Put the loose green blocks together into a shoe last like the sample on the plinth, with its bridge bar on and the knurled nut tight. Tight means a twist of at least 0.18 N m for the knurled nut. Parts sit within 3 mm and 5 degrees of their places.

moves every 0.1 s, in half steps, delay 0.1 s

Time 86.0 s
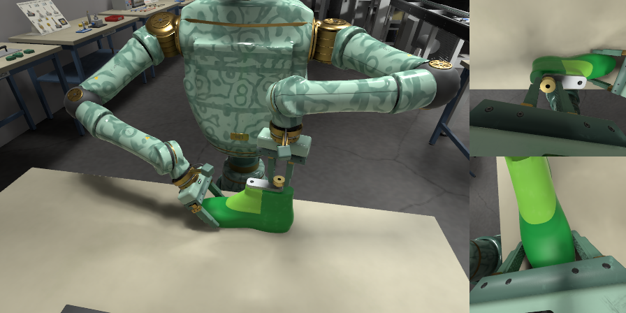C535 R489648386559580487478500402088e397583429 L526612380499600500419500559029e599551383

L498498501500612500500
L498498501500612500500
L498498501500612500500
L500498500500612500500
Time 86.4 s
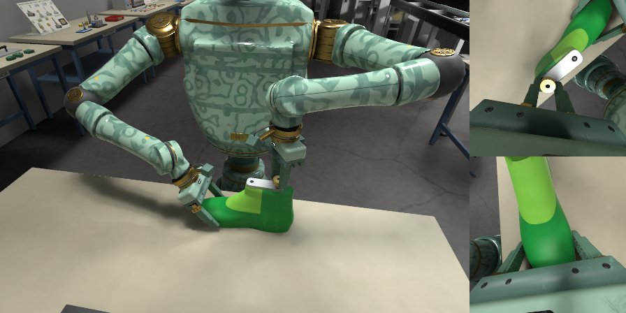C535 R489648386559580487478500402088e397583429 L526612380499600500487500599028e598545383

L500498500500612500500
L500498500500612500500
L500498500500612500500
L500498500500612500500
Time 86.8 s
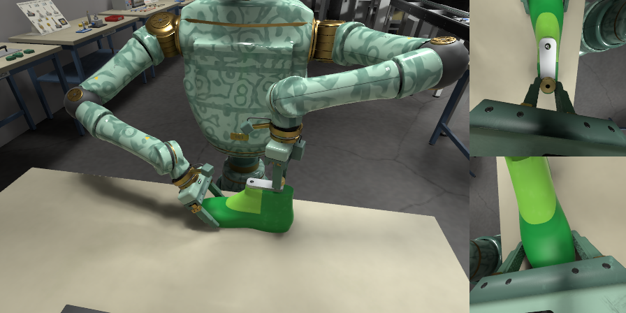C535 R489648386559580487478500402088e397583429 L526612380499600500563501578028e597540383

L498498501498612501500
L498498501498614501500
L500498500500614500500
L500498500500612500500
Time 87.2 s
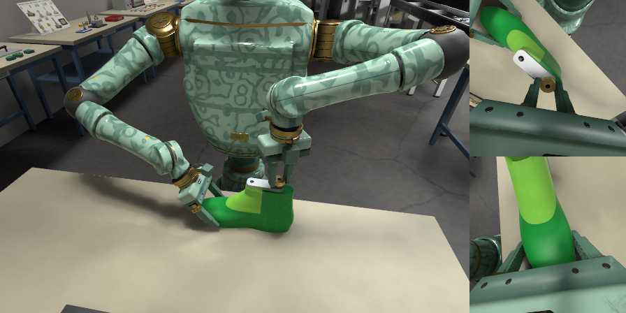C535 R489648386559580487478500402088e397583429 L526612380499600500598501518029e596537383

L500498500499610498500
L500498500497608499500
L500498500498588501500
L500498500500562500515
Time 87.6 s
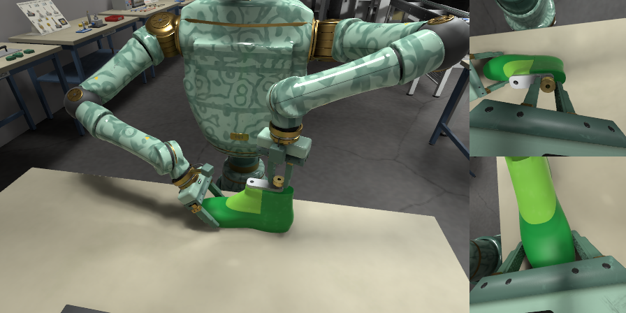C535 R489648386559580487478500402088e397583429 L526613380499600500576501435029e594532384

L502498499499532498500
L502498499
hold
L501498502500496500500
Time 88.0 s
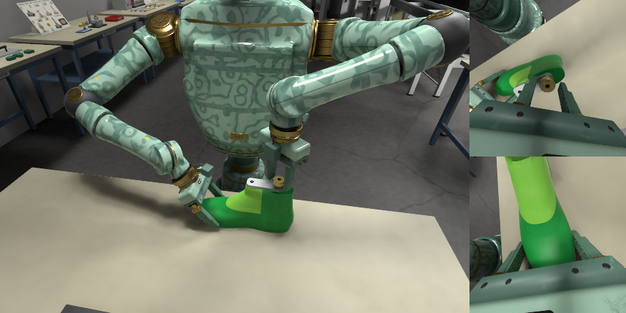C535 R489648386559580487478500402088e397583429 L526612380499600500561500421044e594531384

L501500502500476500500
L500500500500448500500
L500500500501420502500
L501498502501400502500
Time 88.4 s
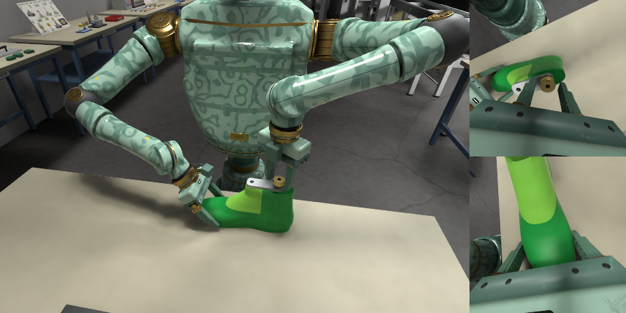C535 R489648386559580487478500402088e397583429 L526612380499600500579500439044e595533383

L501500502500390500500
L501500502500388500500
L500500500500388500500
L500500500498388501500
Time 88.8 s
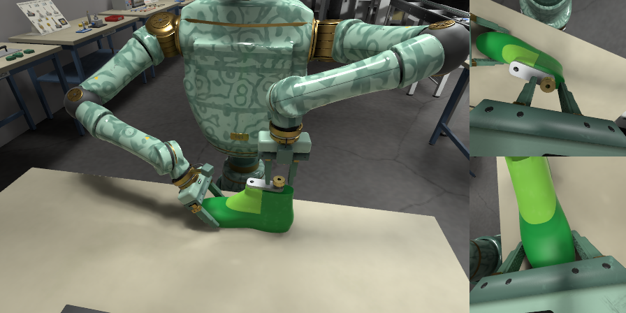C535 R489648386559580487478500402088e397583429 L526612380499600500599501513044e596537383

L500500500498388501500
L501500502501388502500
L501498502501388502500
L501500502500388500500
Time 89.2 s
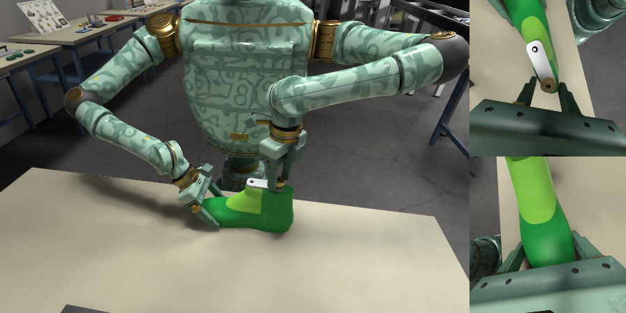C535 R489648386559580487478500402088e397583429 L526612380499600500559501581044e597542383

L501500502500388500500
L500500500500388500500
L500500500500388500500
L500500500500388500500
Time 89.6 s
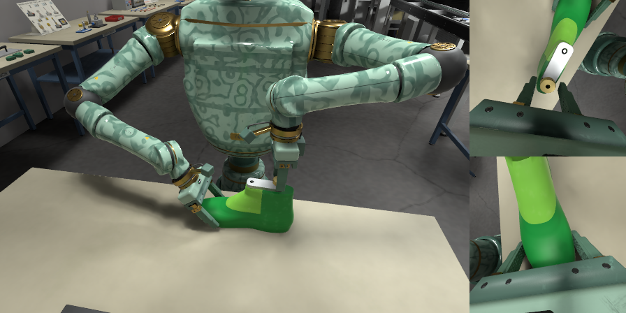C535 R489648386559580487478500402088e397583429 L526612380499600500482500598044e598547383

L501500502498388501500
L501500502498388501500
L501500502500388500500
L501500502500388500500
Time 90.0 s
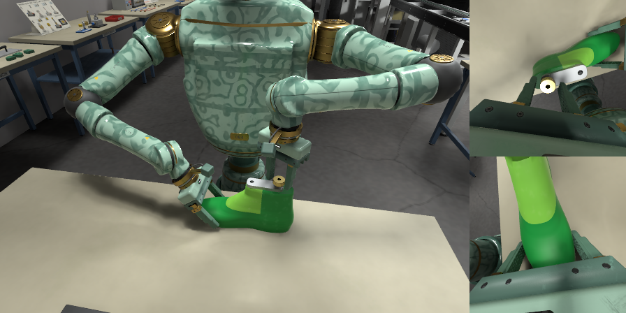C535 R489648386559580487478500402088e397583429 L526612380499600499416500555044e599553384

L499500503500388500500
L498500501500388500500
L500500500500390500500
L501500502500390500500e500538506
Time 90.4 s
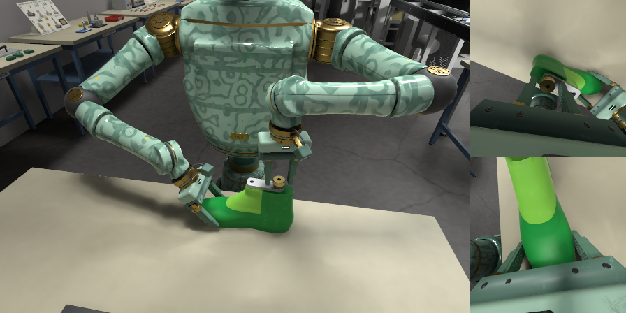C535 R489648386559580487478500402088e397583429 L526612380499600500401499487044e599557384

L501500502500388500500
L501500502500388500500
L500500500500388500500
L498500501500392500500
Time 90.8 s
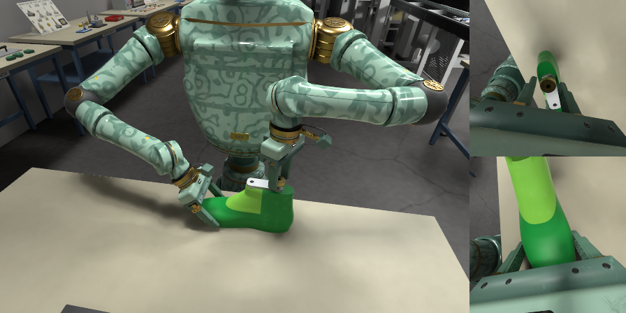C535 R489648386559580487478500402087e397582429 L526612380499600500449499414044e598566386

L501500502500412500500
L501500502500438500500
L501500502500468500500
hold
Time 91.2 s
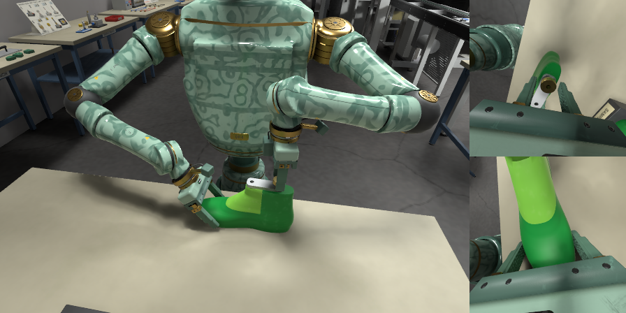C535 R489648386559580487478500402087e397582429 L526612380499600500500500400044e598570386

hold
L500498500
L501498497500500500460
L501498497500500500460
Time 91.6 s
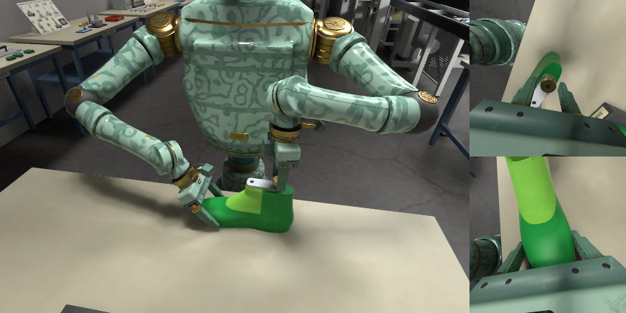C535 R489648386559580487478500402087e397582429 L526612380499600499505499400044e598570386

L500498500500500500461
hold
L500498500500504500500
L500498500500526500500
L500498500500552500500
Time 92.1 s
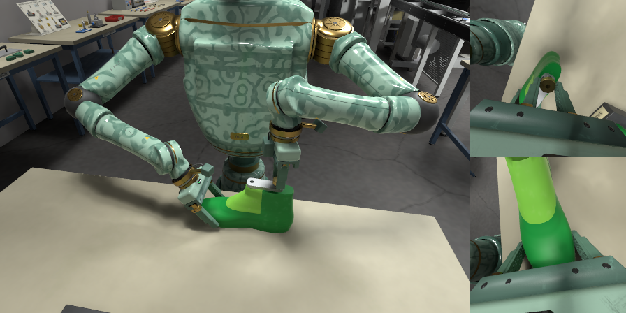C535 R489648386559580487478500402087e397582429 L526612380499600499504500400029e598570386

L500498500500580500500
L500498500500600500500
L500498500500610500500
L500498500500612500500
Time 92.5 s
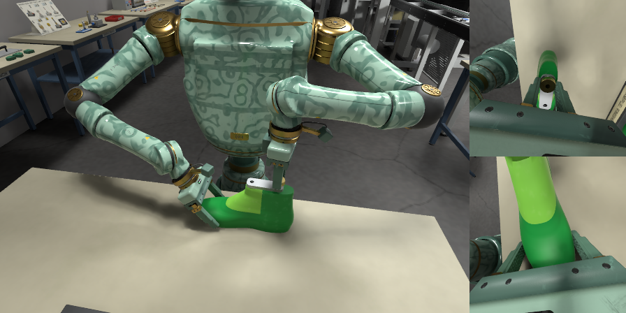C535 R489648386559580487478500402087e397582429 L526612380499600500454499411029e598565385

L500498500498612501500
L500498500498612501500
L500498500500612500500
L499498498500612500500
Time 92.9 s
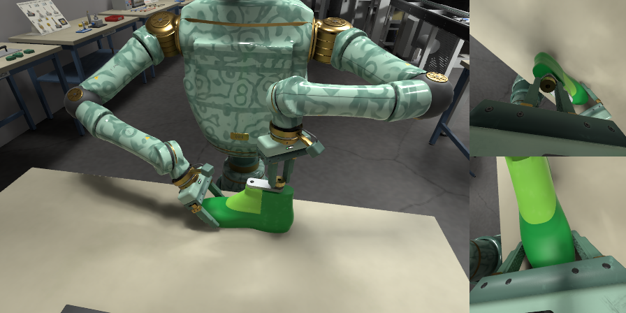C535 R489648386559580487478500402087e397583429 L526612380499600500402499482029e599557384

L499498498498612501500
L500498500498612501500
L500498500498612501500
L500498500500612500500
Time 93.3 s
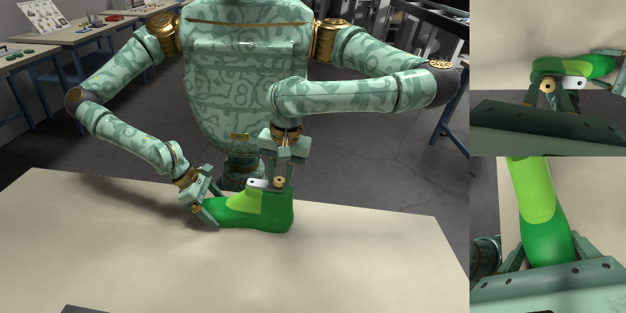C535 R489648386559580487478500402087e397583429 L526612380499600500414499551029e599552384

L499498498500612500500
L499498498498612501500
L500498500498612501500
L498498501498612501500
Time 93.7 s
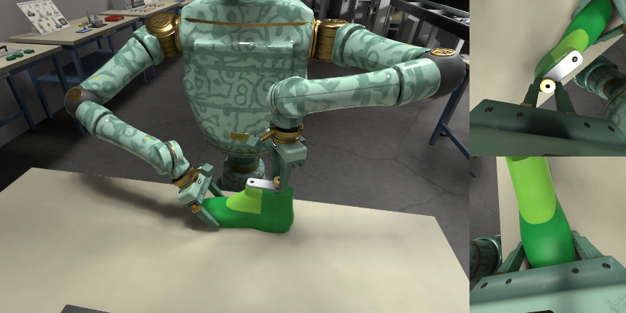C535 R489648386559580487478500402087e397583429 L526612380499600500487500599029e598545383

L498498501497612499500
L500498500497612499500
L500498500500612500500
L500498500500614500500
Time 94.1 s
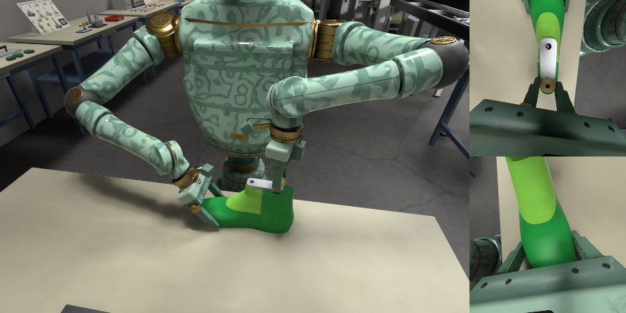C535 R489648386559580487478500402088e397583429 L526613380499600499554501584029e597541383

L500498500500612500500
L500498500499612498500
L500498500497612499500
L500498500499612498500
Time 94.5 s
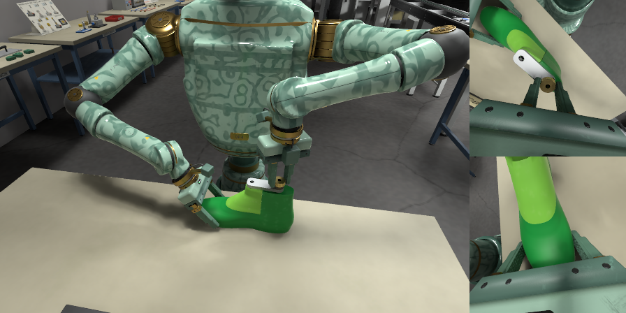C535 R489648386559580487478500402087e397583429 L526613380499600500600501508029e596536383

L500498500499612498500
L500498500499608498500
L500498500499588498500
L500498500499562498514
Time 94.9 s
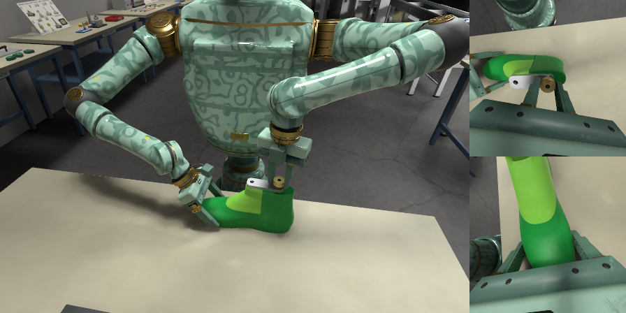C535 R489648386559580487478500402087e397583429 L526613380499600500576501435029e594532384

L500498500500532500500
hold
hold
L502500499499496498500
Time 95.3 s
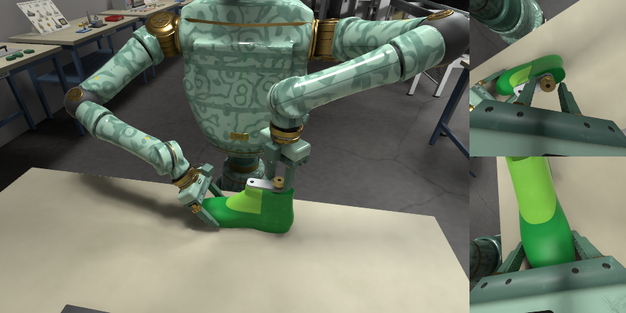C535 R489648386559580487478500402087e397583429 L526612380498600500561501421043e594531384

L500500500499476498500
L500498500500450500500
L501498502501420502500
L501500502500400500500
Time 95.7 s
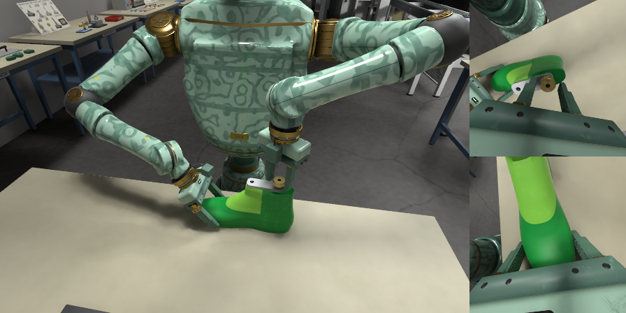C535 R489648386559580487478500402087e397583429 L526612379499600500574501433043e594532383

L501500502500390500500
L501500502498388501500
L501500502498388501500
L500500500501388502500
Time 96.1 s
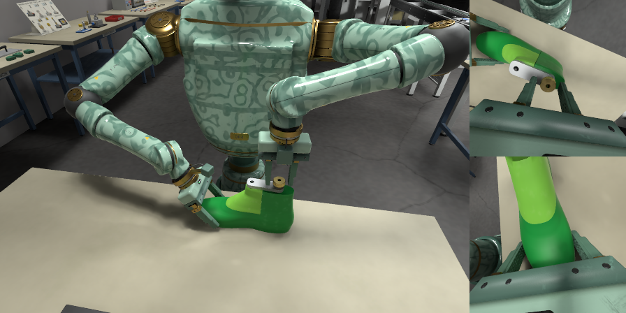C535 R489648386559580487478500402087e397583429 L526612380499600499599501512043e596537383

L500500500501388502500
L501500502501388502500
L501500502500388500500
L500498500500386500500
